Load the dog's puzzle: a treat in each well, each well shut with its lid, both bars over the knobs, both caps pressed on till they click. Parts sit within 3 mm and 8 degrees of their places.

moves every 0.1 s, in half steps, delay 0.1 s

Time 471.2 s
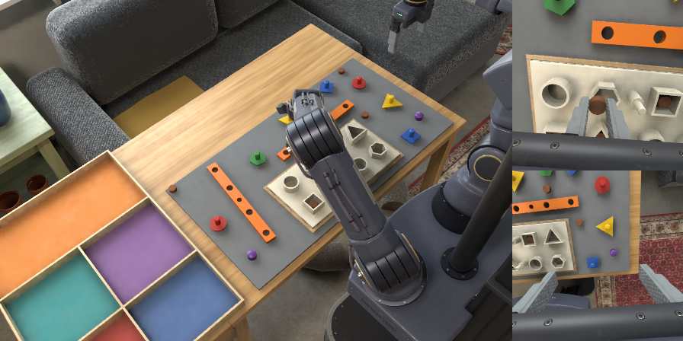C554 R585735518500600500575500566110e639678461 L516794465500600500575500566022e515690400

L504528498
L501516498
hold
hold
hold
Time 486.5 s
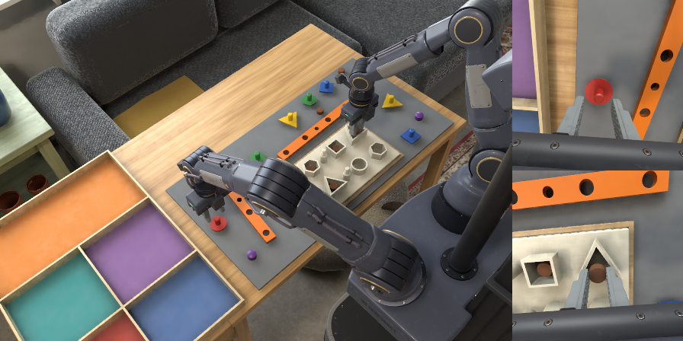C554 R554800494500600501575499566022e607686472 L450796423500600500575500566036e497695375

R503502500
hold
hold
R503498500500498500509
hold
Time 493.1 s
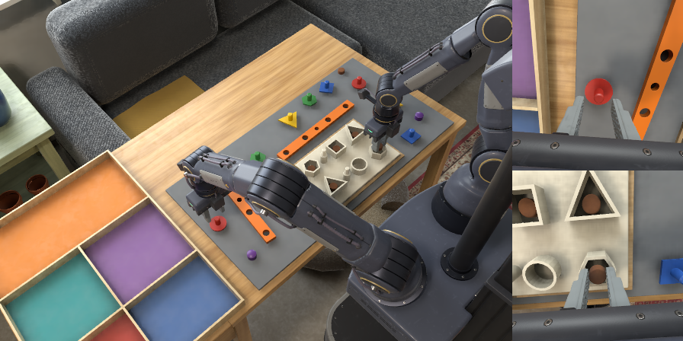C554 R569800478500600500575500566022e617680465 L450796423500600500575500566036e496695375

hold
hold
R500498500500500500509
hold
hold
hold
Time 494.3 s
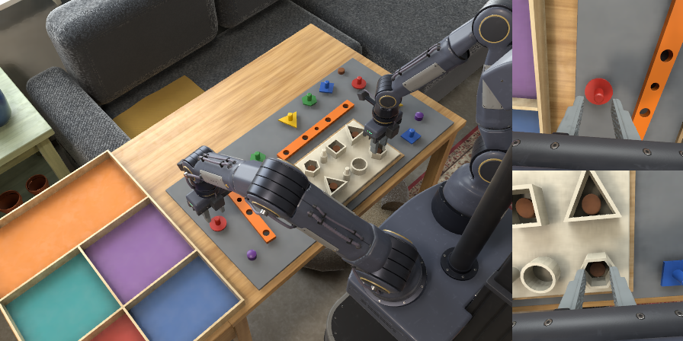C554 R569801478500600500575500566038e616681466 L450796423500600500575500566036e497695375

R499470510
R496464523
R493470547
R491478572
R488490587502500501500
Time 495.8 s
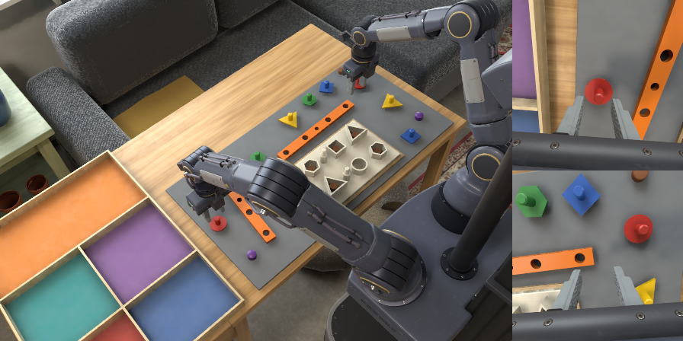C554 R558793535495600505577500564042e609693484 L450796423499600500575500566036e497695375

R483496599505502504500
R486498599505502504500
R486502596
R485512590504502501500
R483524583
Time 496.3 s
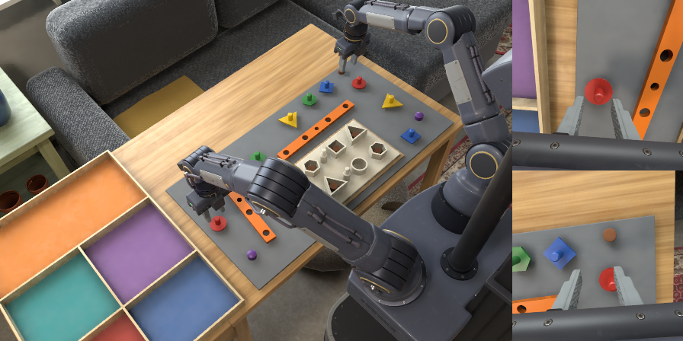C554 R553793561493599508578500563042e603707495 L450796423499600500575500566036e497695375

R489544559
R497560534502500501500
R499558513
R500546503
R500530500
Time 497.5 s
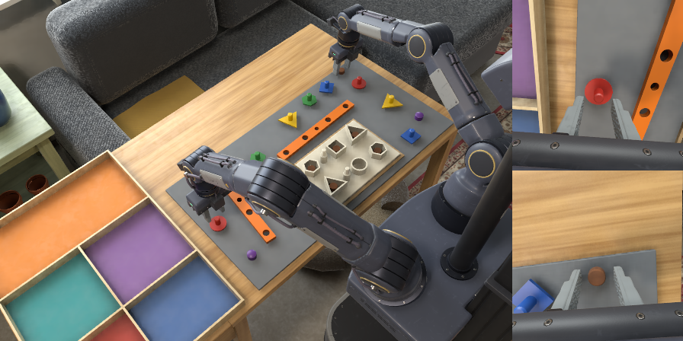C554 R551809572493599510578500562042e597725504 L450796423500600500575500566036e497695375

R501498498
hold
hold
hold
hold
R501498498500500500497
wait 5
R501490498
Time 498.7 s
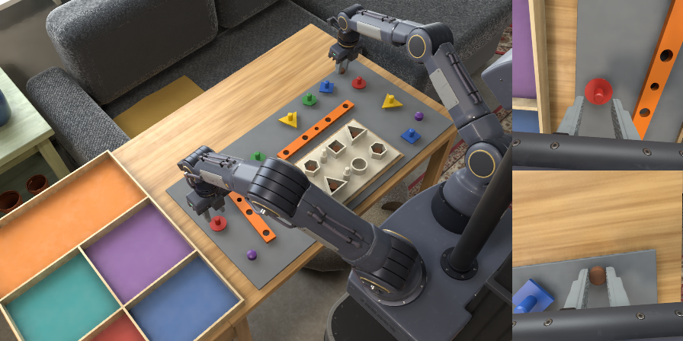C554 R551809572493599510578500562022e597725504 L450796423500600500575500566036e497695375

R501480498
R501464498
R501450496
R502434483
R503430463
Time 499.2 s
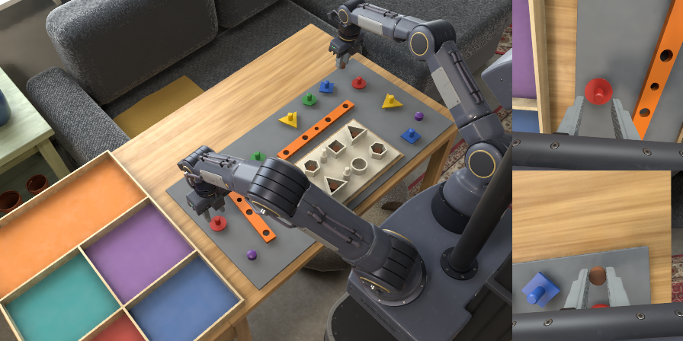C554 R551801571493599510578500562022e597722503 L450796423500600500575500566036e497695375

R503442436
R502466415
R503484402
R504492398
R504496398
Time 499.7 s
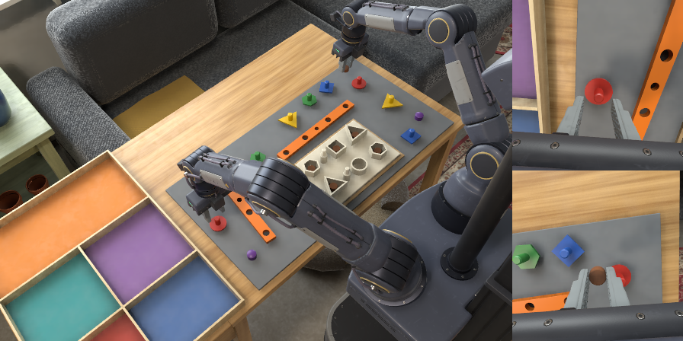C554 R551791552493599510578500562022e603704493 L450796423500600500575500566036e497695375

R503498399
R503500399
R503502399
R503502399
R503500396
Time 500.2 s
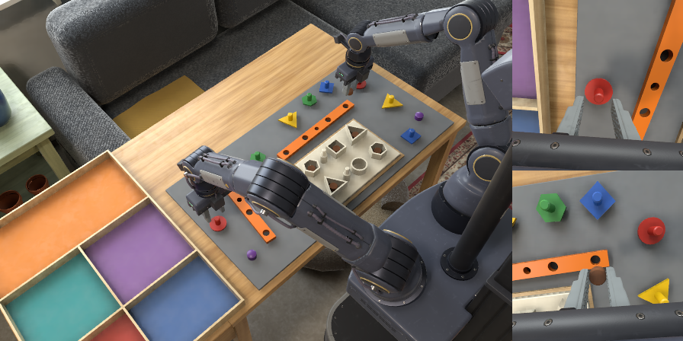C554 R552791524493599510578500562022e608689478 L450796423500600500575500566036e497695375

R503498396
R503498396
R501498398
R503500396
R504500398
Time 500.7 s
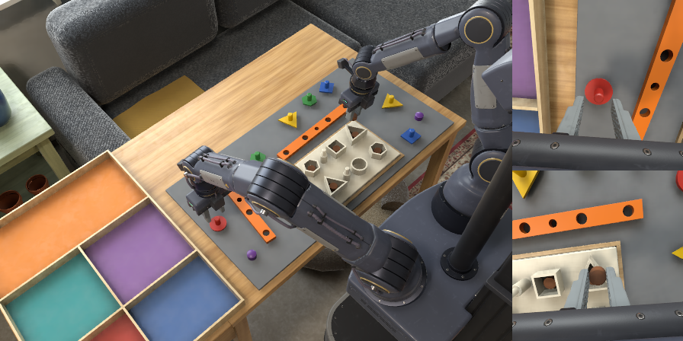C554 R552791497493599510578499562022e611682466 L450796423500600500575500566036e497695375

R503502399
R503500396
R504500398
R504510410
R503524426
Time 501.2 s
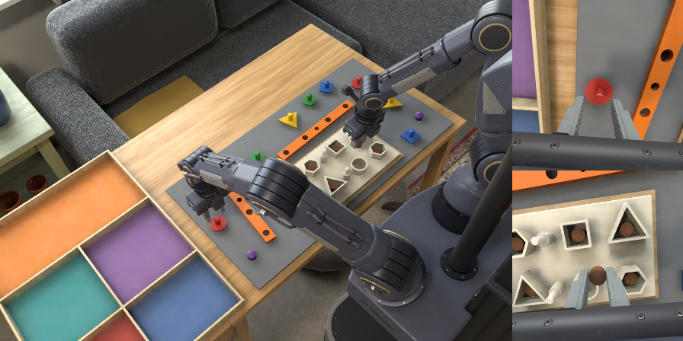C554 R553791474493599510578499562022e612679459 L450796423500600500575500566036e497695375

R501536453
R501538477
R502528494
R504516498
R503506500
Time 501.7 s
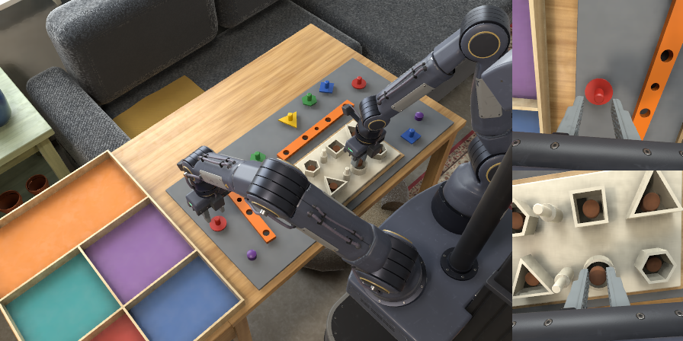C554 R552799465493599510578500562022e605679455 L450796423500600500575500566036e496695375

R503502500
hold
hold
hold
R503500500500500500509
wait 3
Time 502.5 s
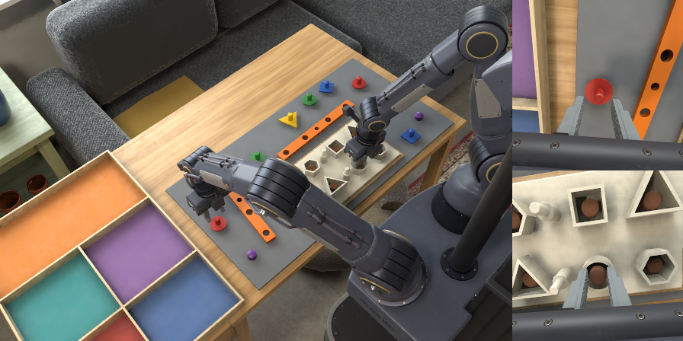C554 R553800465493599510578500562031e605680455 L450796423500600500575500566036e497695375

hold
hold
R501490498502500501503 L503504500
R503480500 L503512500
R512468505 L504526498
R524462515 L506536500
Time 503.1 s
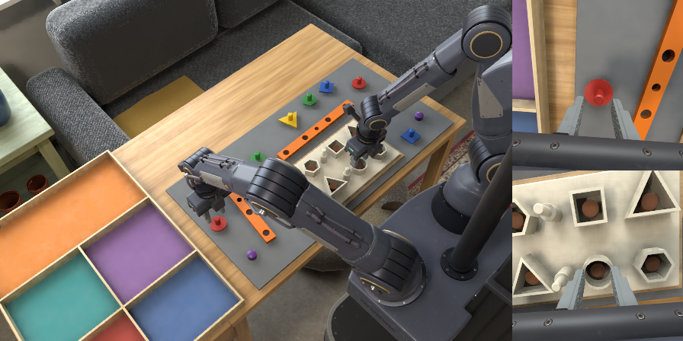C554 R553798465493599510578499562034e606679455 L450798423499600500575500566036e496695375

R545468528498500499500 L507538501
R561480540497498497500 L506534500
R576490547495498496500 L504524501
R582496549494498495500 L503514500
R587500552492496493500
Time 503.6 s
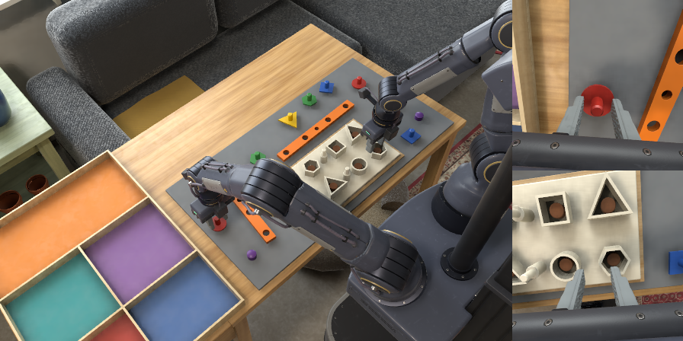C554 R569792476495600507578500563034e625677458 L451807423500600500575500566036e493699378

R589502553492496493500
R586500553492496493500
R583498551494496495500
R576502547495498496500
R566506544
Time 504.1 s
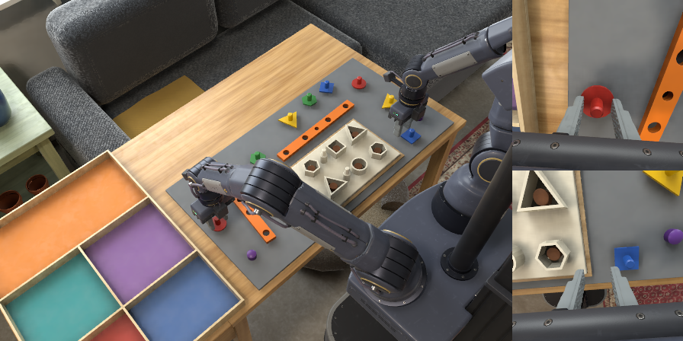C554 R588792488499600501575501566034e635678459 L451807423500600500575500566036e493699378

R549514535
R533518523
R519518511
R507512504
R501506498
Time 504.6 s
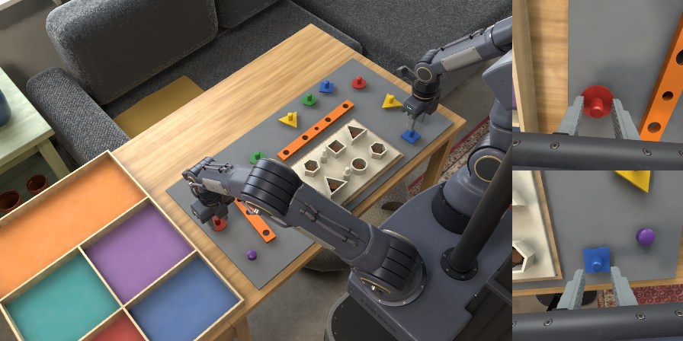C554 R598796495499600500575500566034e637678461 L451807423500600500575500566036e493699378

hold
hold
hold
L501498498500500500475
hold
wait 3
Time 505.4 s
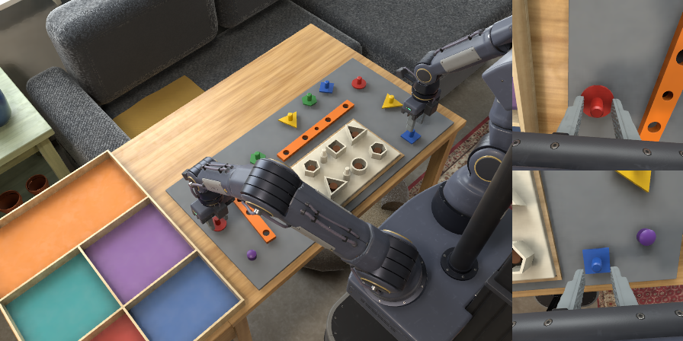C554 R597797495500600500576500566034e637678461 L451807423500600500575500566034e493699378

hold
hold
hold
L503498500500500500495
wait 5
L501492498
L501482498
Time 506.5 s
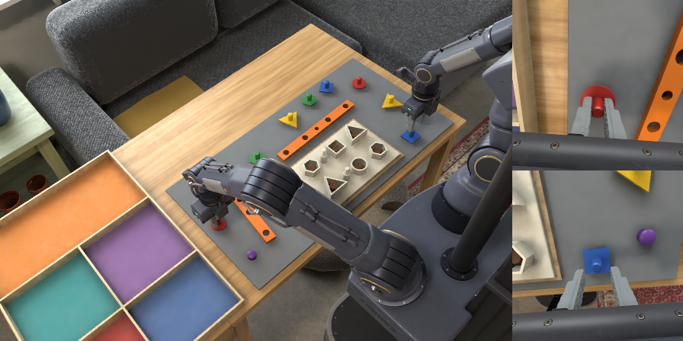C554 R597797495499600500576500566034e637678461 L451807423500600500575500566015e493699378

L500466500
L502450501
L512438505e519478482
L525434511
L548446521
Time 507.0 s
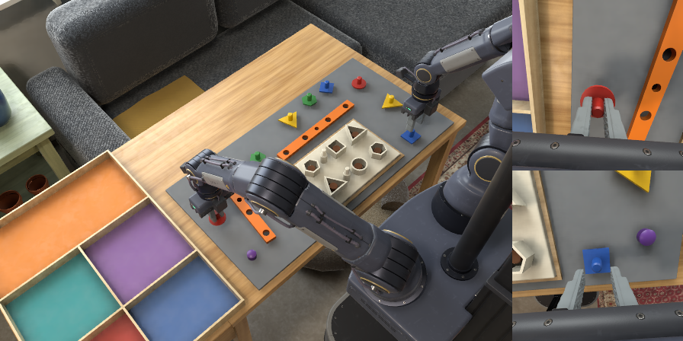C554 R597797495500600500576500566034e637678461 L452798423500600500575500566015e496695375

L568466532
L579484540
L581496544
L581500544
L581500541
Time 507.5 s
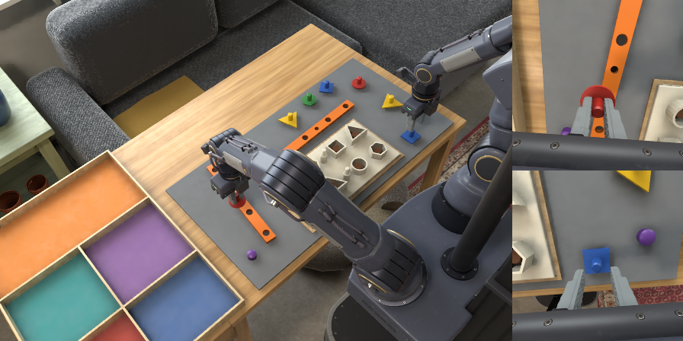C554 R597797495500600500576500566034e637678461 L470790433499600500575500566015e505689377

L581500541
L581500541
L580498543
L578496541
L574500540
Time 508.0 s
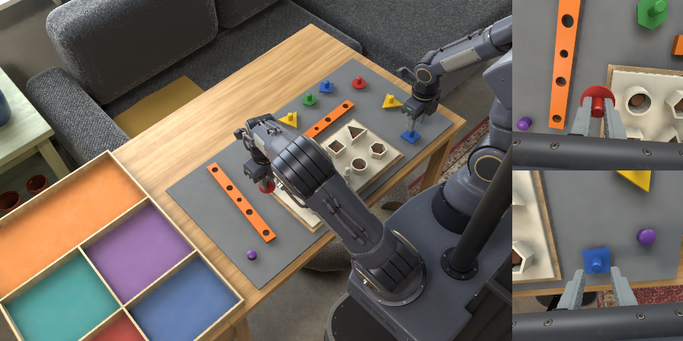C554 R597797495500600500576500566034e637678461 L489790443499600500575500566015e508687381

L563508534
L547520525
L526526512
L513522503
L504514501
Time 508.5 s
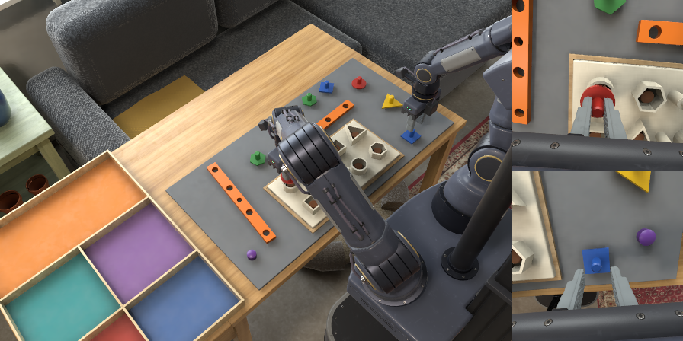C554 R598797495499600500576500566034e637678461 L503794451499600500575500566015e511687389

hold
L500502497
hold
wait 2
L501500498
L501502498
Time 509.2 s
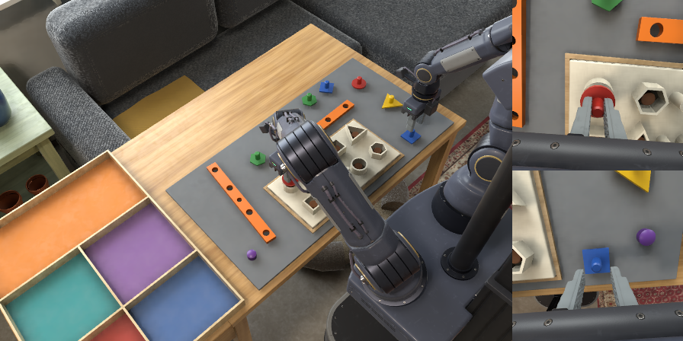C554 R598797495499600500576500566034e637678461 L503796451500600500575500566015e510688390

L501504498
L501504498
L501504498
L501504498
L501504498
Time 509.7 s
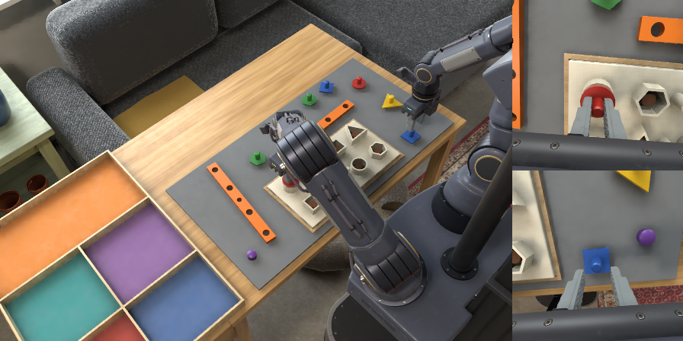C554 R598797495499600500576500566034e637678461 L503797451500600500575500566015e510688391

L501504498
L500504497
L500504497
L501504498
hold
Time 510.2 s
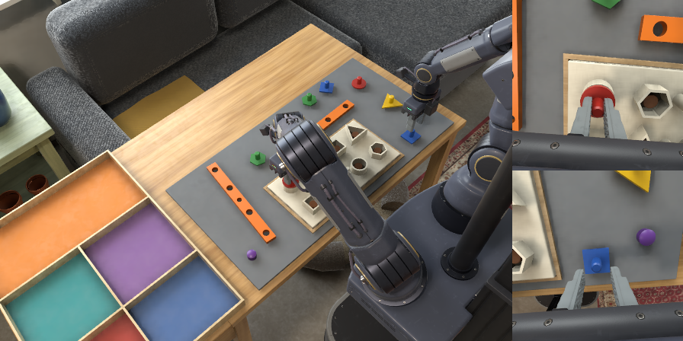C554 R598797495499600500576500566034e637678461 L503798451500600500575500566015e510689391

L500502500
L500502500
hold
L501500498
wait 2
L501500498500500500515
hold
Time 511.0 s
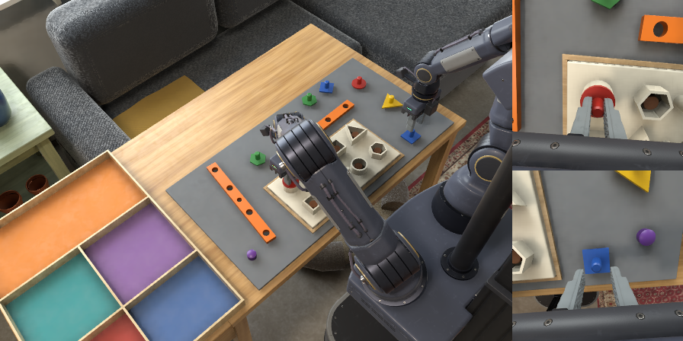C554 R598797495499600500576500566034e637678461 L503799451499600500575500566015e510689392

hold
hold
hold
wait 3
L501490498500500500504
L501480498
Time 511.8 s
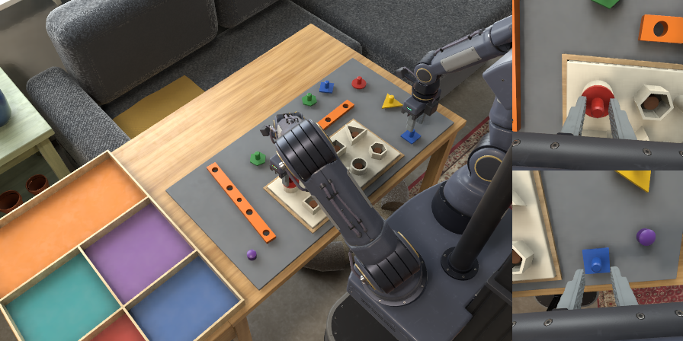C554 R598797495499600500576500566034e637678461 L503799451500600500575500566030e510689392

L500464500
L493452505
L478450523500504500500
L462458541500508500500
L445476558500514500500
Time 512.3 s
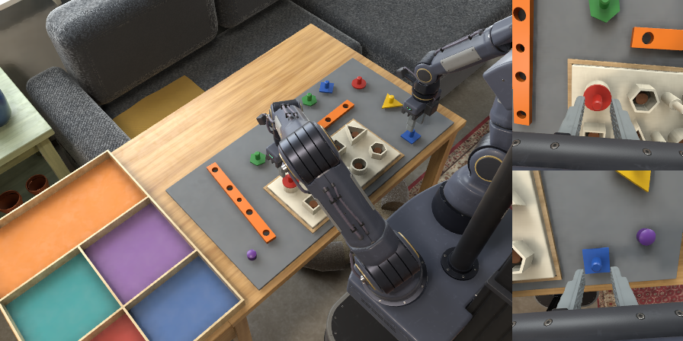C554 R598797495499600500576500566034e637678461 L500789454499600500577500564034e511687389

L438492568500520500500
L436498571500524500500
L437502570500524500500e464556554
L445522563500524500500
L454546553500520500500
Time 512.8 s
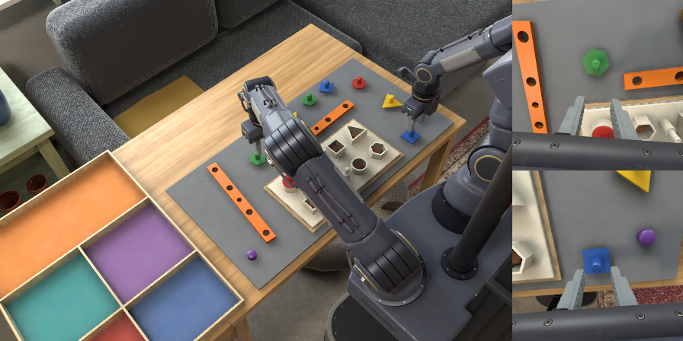C554 R598797495499600500576500566034e637678461 L484788472500600499587500549034e504698401

L473564535502514501500
L488568511502508501500
L498560499
L500550497
L500532500
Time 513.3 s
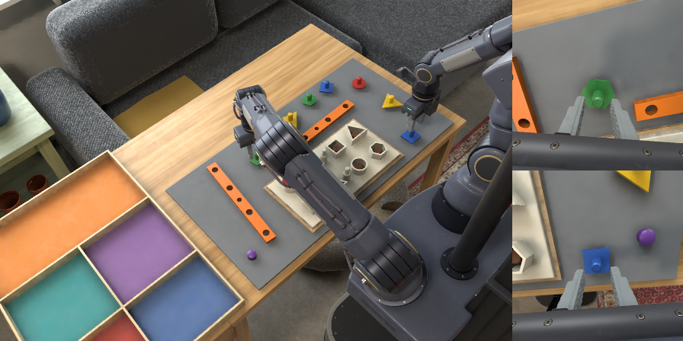C554 R598797495499600500576500566034e637678461 L479804478500600499591500540034e498711411

L498518499
L500508500
hold
L501498498
hold
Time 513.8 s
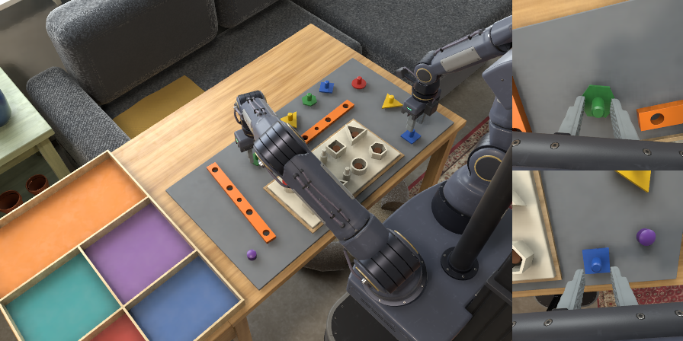C554 R598797495499600500576500566034e637678461 L479807478500600499591500541034e498712412

hold
hold
L501498498500500500478
hold
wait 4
L500500497500500500494
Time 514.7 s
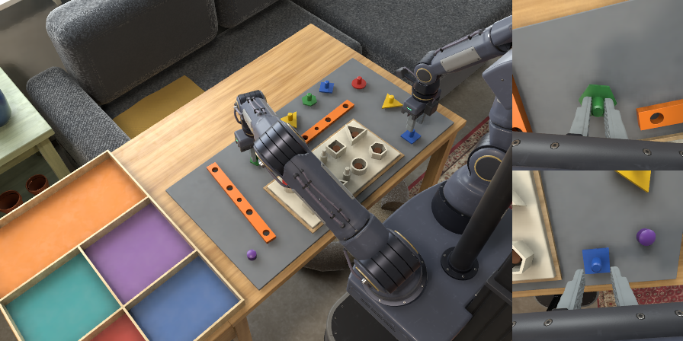C554 R598797495499600500576500566034e637678461 L479807478500600499591500541015e498712412

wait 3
L501492498
L501482498
L501466498
L501452498
L503436500502498501500
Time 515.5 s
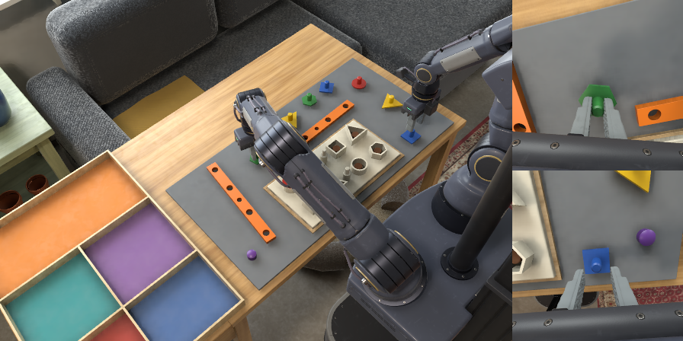C554 R597797495499600500576500566034e637678461 L479804478500600499591500541015e499710411

L510430498500496500500
L530434489500490500500
L552448479500484500500
L572466472500480500500
L580484469500478500500
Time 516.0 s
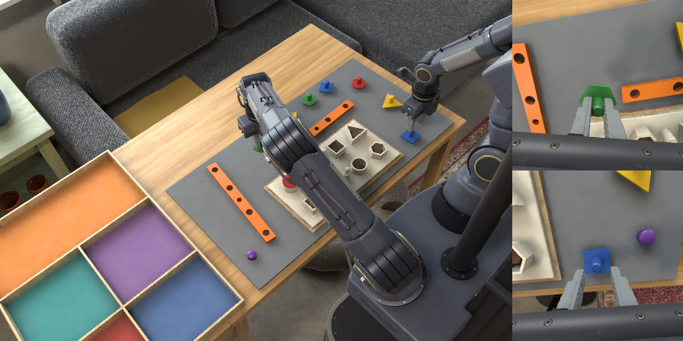C554 R597797495500600500576500566034e637678461 L485788476500600500588500547015e504701406

L586496468500478500500
L588498468501480498500
L591498468500482497500
L588500468498484499500
L575514472500490500500
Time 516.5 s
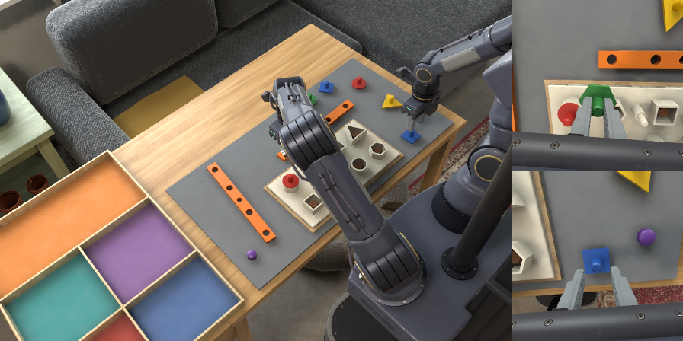C554 R598797495499600500576500566034e637678461 L507786469500600500578500562015e512691400

L555528476500496500500
L534538485e498506509
L514538493
L503528497
R501498498 L500516497
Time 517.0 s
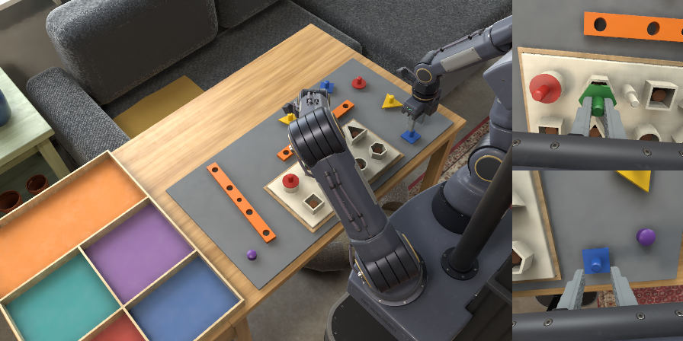C554 R598797495499600500576500566034e637678461 L519794464500600500575500566015e515690400

L500506497
hold
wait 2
L501498498
L502500501
L503500503
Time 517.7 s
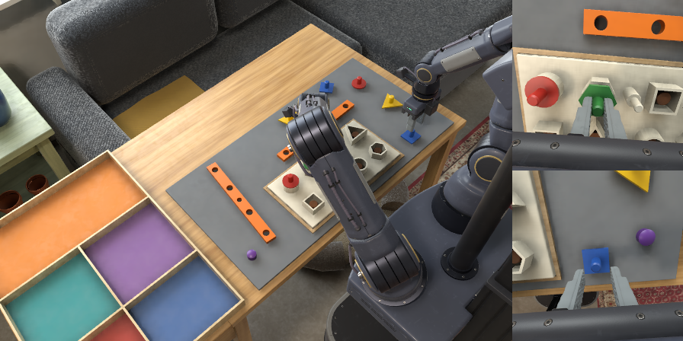C554 R598797495499600500576500566034e637678461 L519796464500600500575500566015e515690401

L503502500
L503502500
L501504498
L500504500
L500504497
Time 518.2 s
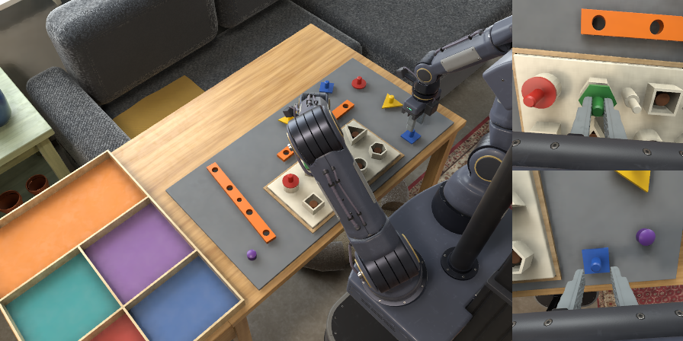C554 R598797495499600500576500566034e637678461 L519797465500600500575500566015e515691402

L500504497
L500504497
L501504498
L501504498
L501504498
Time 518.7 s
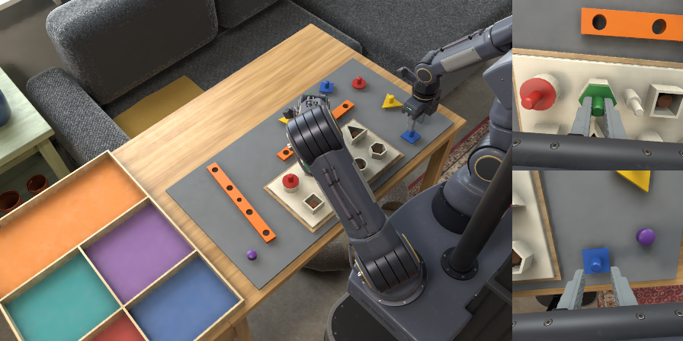C554 R598797495499600500576500566034e637678461 L519798465500600500575500566015e515691403

hold
hold
hold
L500500500500500500515
hold
hold
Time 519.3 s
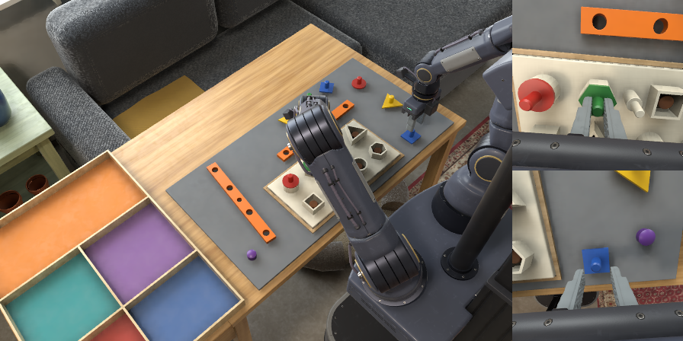C554 R598797495499600500576500566034e637678461 L519799465500600500575500566017e515692403

L501498498
hold
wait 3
L500490497500500500520
L500480497
L498464496
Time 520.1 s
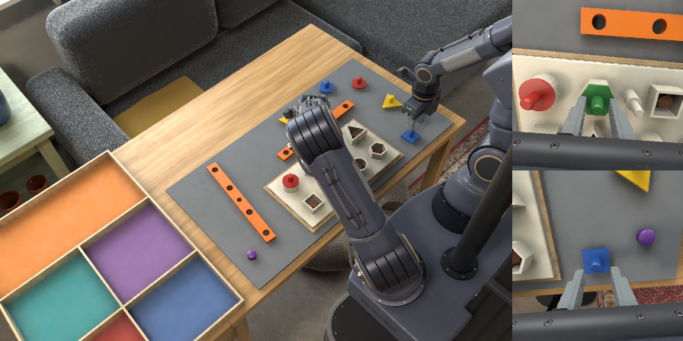C554 R598797495499600500576500566034e637678461 L519798465500600500575500566030e515691403

L491454495
L468452485
L444460476500502500500
R498506499 L425476464500504500500
R498514499 L415490458500506500500
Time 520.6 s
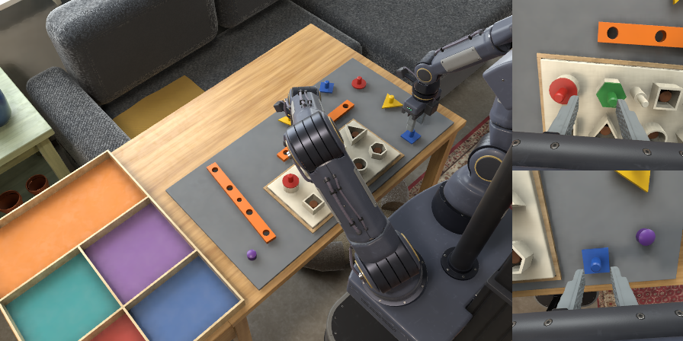C554 R598797495499600500576500566034e637678461 L511788461500600500576500565050e514688396

R500524497 L409498455500506500500
R500532497 L408498457500508500500
R500536497 L406500459500508500500
R497534497 L405500460502508501500
R500522497 L411500462502506501500
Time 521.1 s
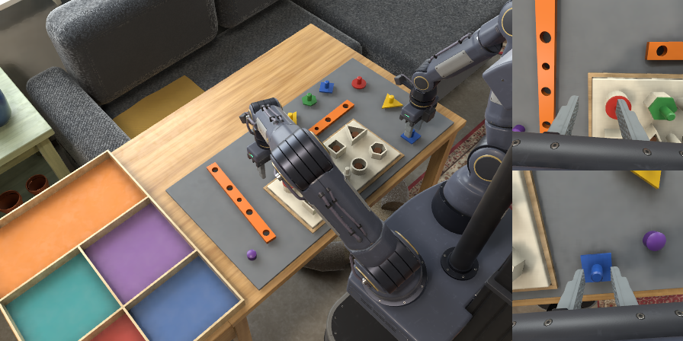C554 R597804495500600500576500566034e631680466 L487787451501600500580500560050e508689386

R503512497 L414500462500506500500
L421508466
R501502498 L433518471
L456530480
L478534489
